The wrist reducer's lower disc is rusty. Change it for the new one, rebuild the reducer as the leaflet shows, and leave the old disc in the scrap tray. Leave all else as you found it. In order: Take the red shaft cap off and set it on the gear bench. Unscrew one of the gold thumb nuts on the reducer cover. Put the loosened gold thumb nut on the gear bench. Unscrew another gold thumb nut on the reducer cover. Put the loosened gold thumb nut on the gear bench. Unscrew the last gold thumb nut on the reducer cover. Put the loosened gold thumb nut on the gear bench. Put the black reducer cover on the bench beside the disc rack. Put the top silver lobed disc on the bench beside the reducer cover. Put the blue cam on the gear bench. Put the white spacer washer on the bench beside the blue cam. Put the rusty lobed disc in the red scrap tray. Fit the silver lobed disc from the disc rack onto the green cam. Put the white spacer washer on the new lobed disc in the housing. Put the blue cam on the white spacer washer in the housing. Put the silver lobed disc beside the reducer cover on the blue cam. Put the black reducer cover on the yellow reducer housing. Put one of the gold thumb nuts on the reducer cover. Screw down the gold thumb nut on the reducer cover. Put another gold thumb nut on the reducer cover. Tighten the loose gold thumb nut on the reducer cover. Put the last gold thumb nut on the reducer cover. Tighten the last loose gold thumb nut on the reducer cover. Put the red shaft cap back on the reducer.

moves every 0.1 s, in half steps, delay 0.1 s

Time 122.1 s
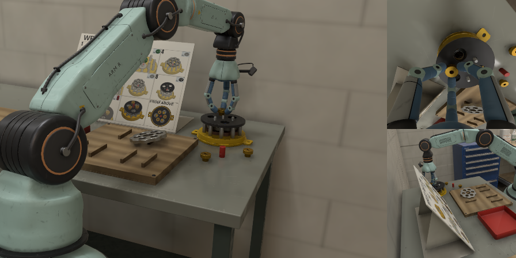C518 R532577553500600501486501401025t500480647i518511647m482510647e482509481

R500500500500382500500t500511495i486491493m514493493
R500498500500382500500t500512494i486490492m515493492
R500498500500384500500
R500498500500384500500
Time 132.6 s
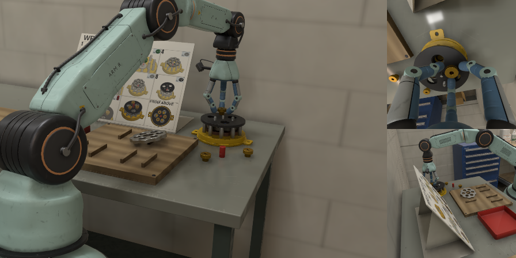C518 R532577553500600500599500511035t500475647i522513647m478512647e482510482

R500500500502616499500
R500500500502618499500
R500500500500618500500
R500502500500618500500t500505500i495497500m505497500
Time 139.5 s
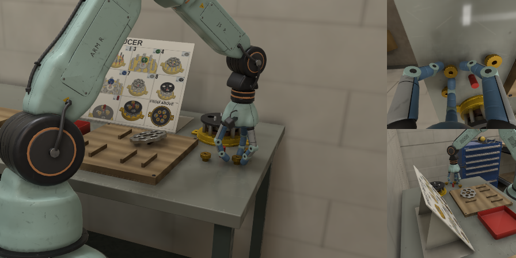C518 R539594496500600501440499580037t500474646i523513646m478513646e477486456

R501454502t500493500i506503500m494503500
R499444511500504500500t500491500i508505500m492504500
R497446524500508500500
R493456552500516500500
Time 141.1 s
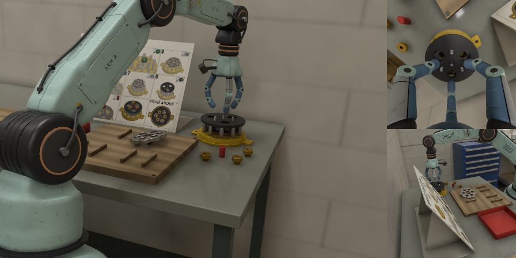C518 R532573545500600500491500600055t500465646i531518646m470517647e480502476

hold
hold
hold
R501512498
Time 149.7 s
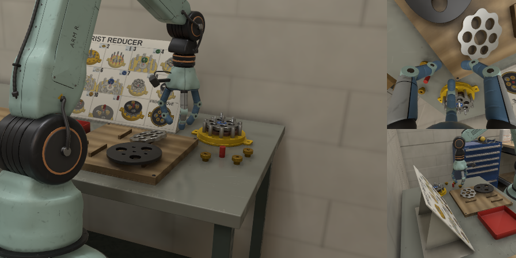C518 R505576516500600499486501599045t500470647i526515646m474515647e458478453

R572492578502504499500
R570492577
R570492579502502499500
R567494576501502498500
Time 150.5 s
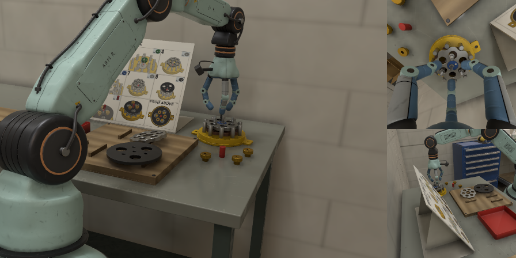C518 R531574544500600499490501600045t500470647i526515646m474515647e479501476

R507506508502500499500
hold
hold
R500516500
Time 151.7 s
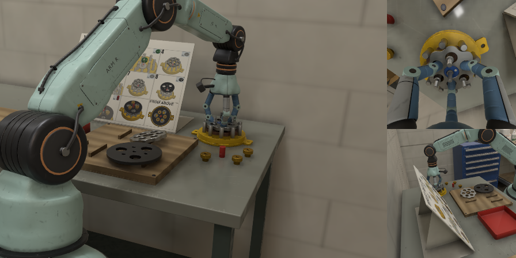C518 R532586545500600500491500600039t500473647i524514647m477514647e480504478

Rt500510496i489493495m512493495
Rt500518492i478487489m522487488
Rt500524488i471483483m529483482
R500498500
R500488500
R500474500
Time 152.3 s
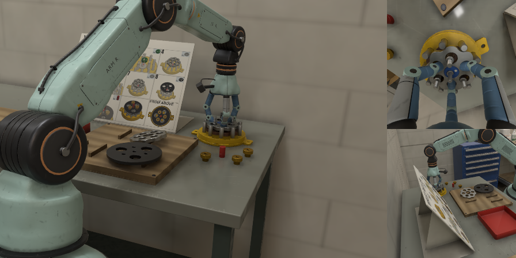C518 R532586545500600500491500600035t500475646i522513646m479513646e480504478

R500464500
R500460500
R500462500
R500464500
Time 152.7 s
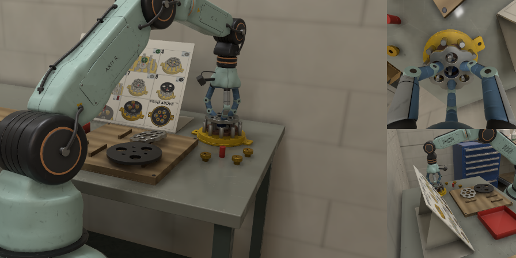C518 R532578545500600500491500600035t500475646i522513646m479513646e480503477

R500464500
R499466498
R494468494
R485472484
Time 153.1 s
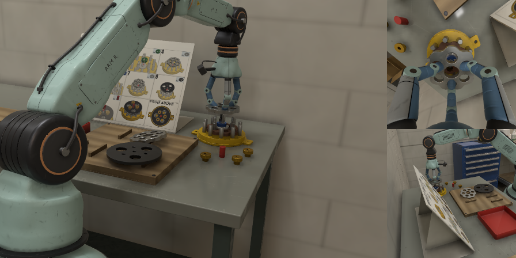C518 R532572545500600500491500600035t500475646i522513646m479513646e479501476

R469484466500498500500
R453496450
R441502437500496500500
R435506430
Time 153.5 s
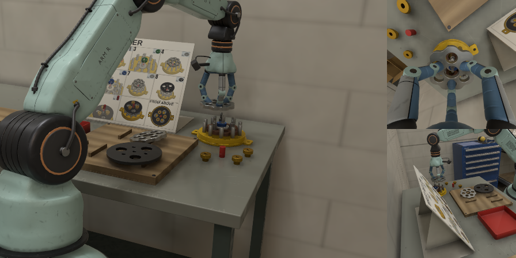C518 R524570537500600501490499599035t500475646i522513646m479513646e470490467

R434510428500496500500
R435510432
R435508430499496502500
R436508430499496502500
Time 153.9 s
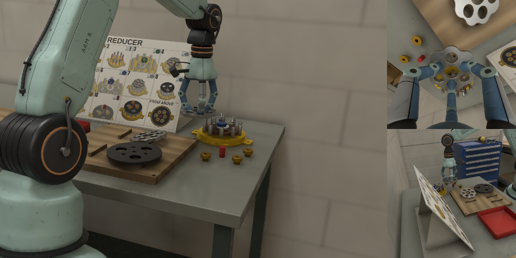C518 R510572522501600501487499599035t500475646i522513646m479513646e459479454

R436510430498496501500
R437508431498496501500
R435508432498496501500
R435510430498496501500
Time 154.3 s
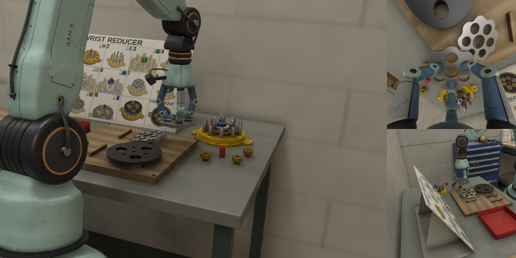C518 R495575506500600501484499599035t500475646i522513646m479513646e449473441

R436510430
R437510431501496502500
R441508437
R448506445498498501500
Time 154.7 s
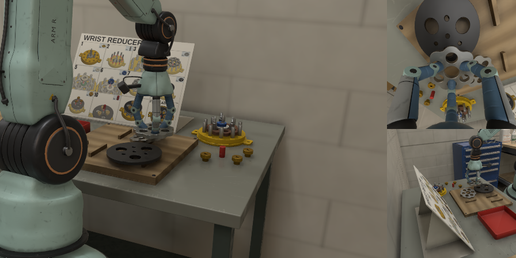C518 R481578491500600502481498598035t500475646i522513646m479513646e440469427

R462504459498498501500
R478502475
R490500488
hold
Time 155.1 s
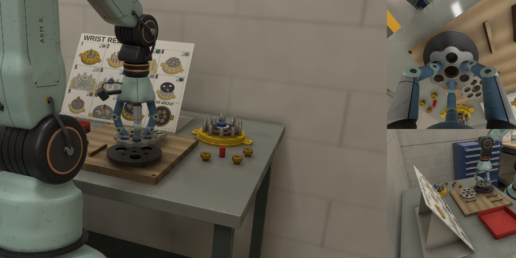C518 R474579483500600501480499598035t500475646i522513646m479513646e436469421

hold
hold
R500510500
R500522500
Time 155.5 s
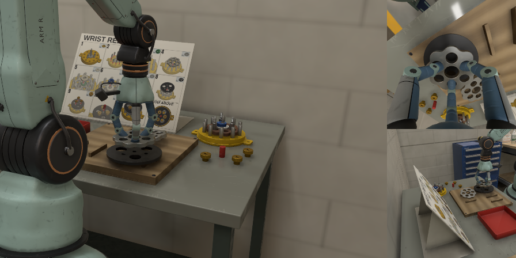C518 R474580484500600501480499598035t500475646i522513646m479513646e437469422

R502524499
R502520499
R500516500
R500516500t500517493i479486488m522488488
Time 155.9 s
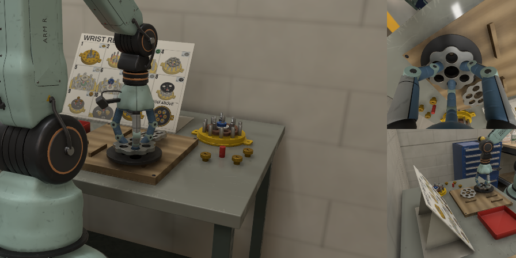C518 R474585483500600501480499598035t500475646i522513646m479513646e439469425

Rt500506498i492495497m508496497
Rt500499500i501501500m499500500
R500502500t500497500i502502500m497501500
Ri502501500m498501500
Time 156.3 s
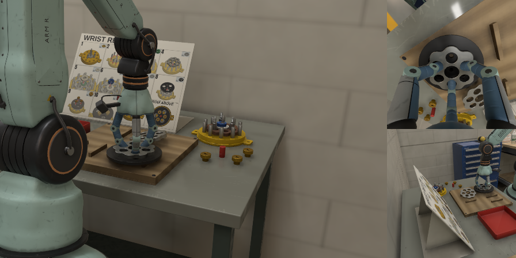C518 R474586484500600501481499598038t500473646i524514646m477514646e439469426

hold
Rt500499500m498501500
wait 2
R500478500i502501501m497501501
R504458505m498501501
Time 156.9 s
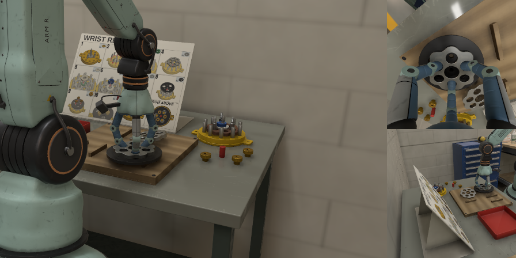C518 R474583484500600501480499598042t500471646i525515646m475515646e438469424

R516456518t500506499i493496498m507495498
R531468534t500514495i482489492m518489492
R550480554498502501500t500499500i500499500m500499500
R564490570500504500500t500495502m494504503
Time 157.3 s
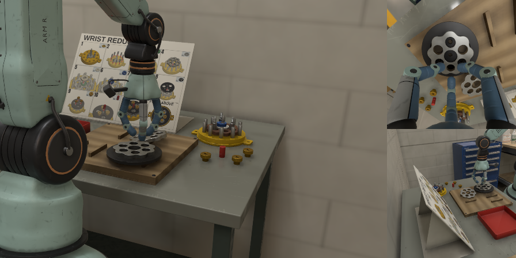C518 R481577491500600501481499598020t500480643i514508642m486508642e440469429

R570496577500504500500t500493503i509506504
R572496578499504498500
R572496578501504498500
R572496578502504499500
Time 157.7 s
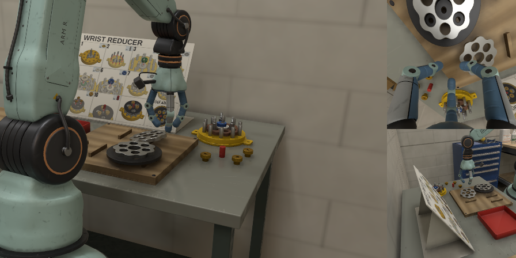C518 R498576509500600500484500599039t500472647i523514646m476514647e451474445

R573496580502504499500
R573498580502504499500
R572496578501504498500
R572496578501504498500
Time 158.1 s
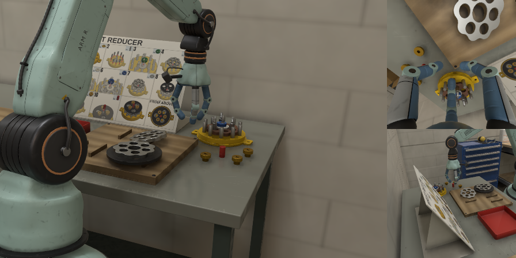C518 R512575525500600500487500599039t500472647i523514646m476514647e463483460

R570496577502504499500
R569496575502504499500
R560498565
R547500552502502499500
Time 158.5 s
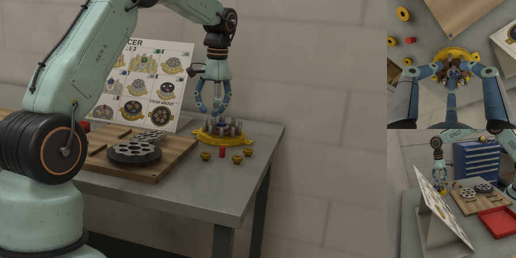C518 R528574542500600500490500599039t500472647i523514646m476514647e475496472

R530500535
R517502520
R507502508
R502502501
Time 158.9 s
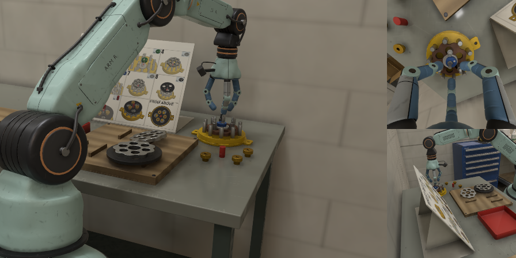C518 R531574545500600500490500600039t500472647i523514646m476514647e480502476

hold
hold
R500516500
R502532499
R502540499
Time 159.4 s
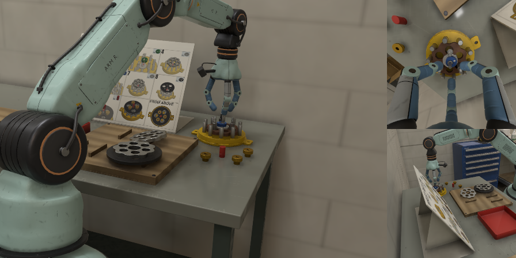C518 R532577545500600501490499600039t500472647i523514646m476514647e480503477

R500536500
R500530500
R500526500t500505500i496497500m505497500
R500516500
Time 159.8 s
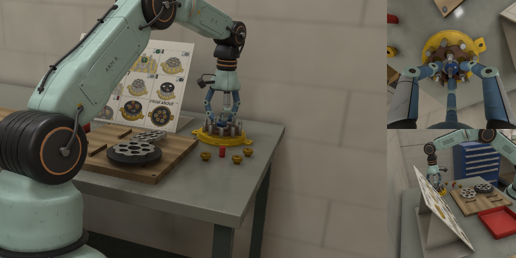C518 R532585545500600501490499600038t500474647i523514646m477514647e480504478

Rt500505500m505497500
R500502500t500505500i496498500m505497499
Rt500505500i496498500
Rt500501499i498499499m502498499
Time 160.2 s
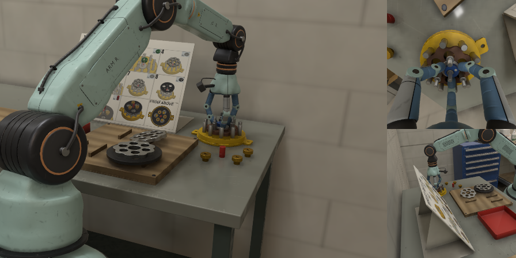C518 R532585545500600501490499600029t500478647i519511647m481511647e480504478

Rt500504498i495496497m507496497
R500500500t500507497i491494495m511493495
R500484500t500509496i490494495m512493494
R500464500
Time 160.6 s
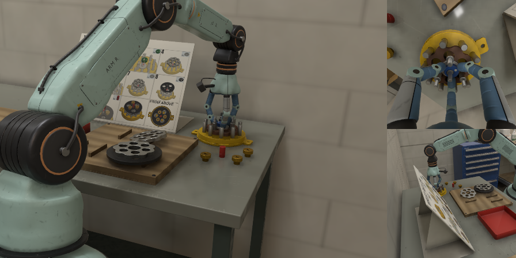C518 R532585545500600501490499600028t500479647i518511646m481511647e480504478

R500450500
R500450500m509494496
R499452498
R499456490
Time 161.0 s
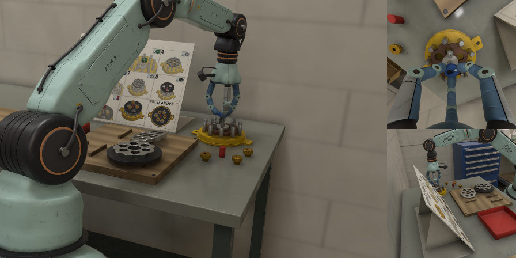C518 R532575545500600501490499600026t500479646i518511646m483510646e480502476

R498472471
R495492451
R492512427
R491526409
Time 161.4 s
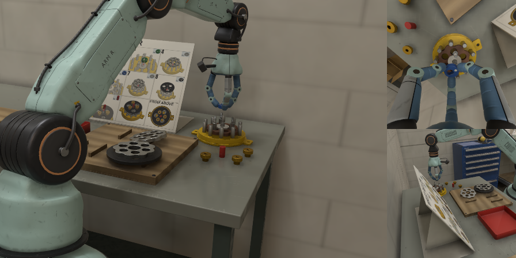C518 R531572535500600501490499600026t500479646i518511646m483510646e476494469

R488532401
R488534401
R488534399
R490534399
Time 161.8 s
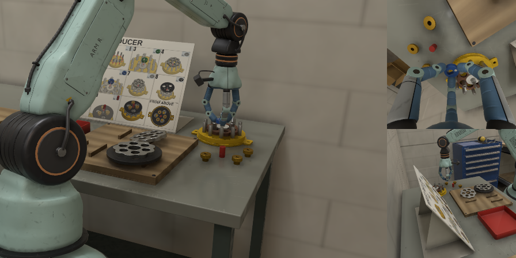C518 R529578516500600501490499599026t500479646i518511646m483510646e470484458

R490532400
R489532403i491493496
R489532409
R492530421
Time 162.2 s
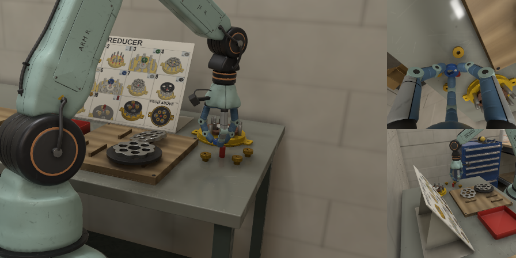C518 R526586495500600501490499599026t500479646i518510646m483510646e465478450

R494532441
R495536464
R497534484
R500528494
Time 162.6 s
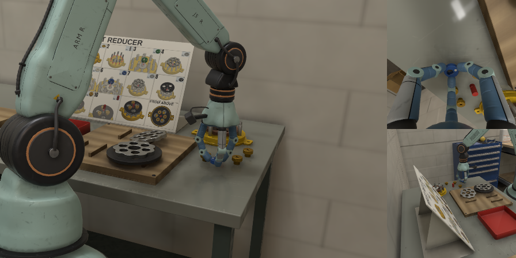C518 R525593483500600501490499600026t500479646i518510646m483510646e466478449

R499514498
R500504500
hold
hold
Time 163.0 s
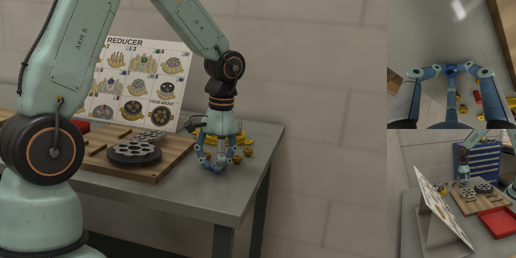C518 R525596483500600501490499600026t500479646i518510646m483510646e467478449

R500500500t500504499i495497498m504497498
R500498500t500501500i499500500m501500500
Rt500498500i502501500m498501500
Rt500496500i504502500m497502500
Rt500494500i505503500m494503500
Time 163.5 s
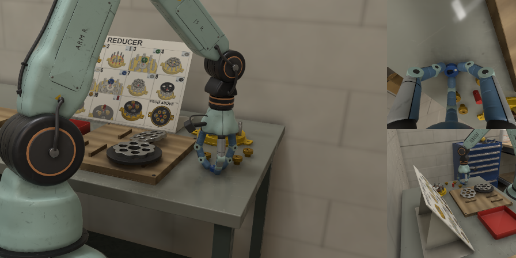C518 R525595483500600501490499600029t500477646i520511646m481511646e467478449

Rt500495500
hold
R500492500m498501500
R501472502
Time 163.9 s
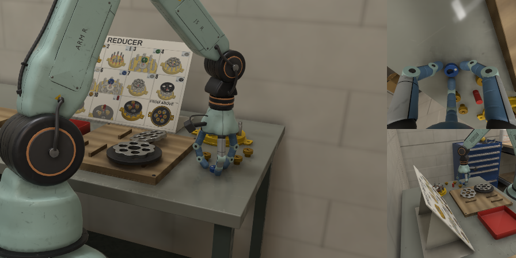C518 R525595483500600501490499600040t500472646i524514647m476514647e466478449

R500456506t500497500i503502500m497502500
R503452522
R505456542
R509466569
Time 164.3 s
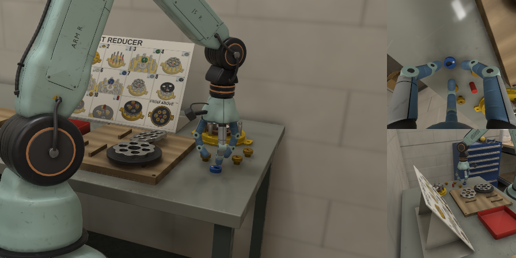C518 R525586486500600501490499600046t500469646i527515647m474516647e463477448

R511474589
R513478596
R513478596
R512476599
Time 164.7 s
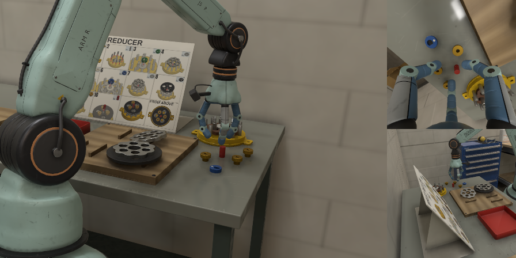C518 R528580505500600500490500600047t500469646i527516647m473516647e468482456

R512476599
R512476599
R511476597
R512478593
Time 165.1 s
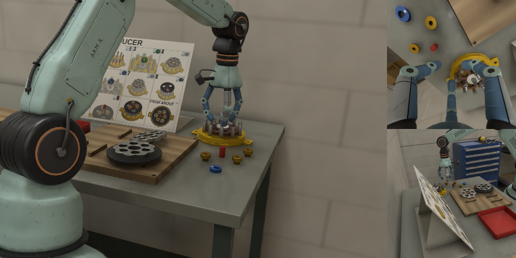C518 R531574529500600500490500600047t500469646i527516647m473516647e475491467

R511482582
R509494562
R505504542502502499500
R503514524
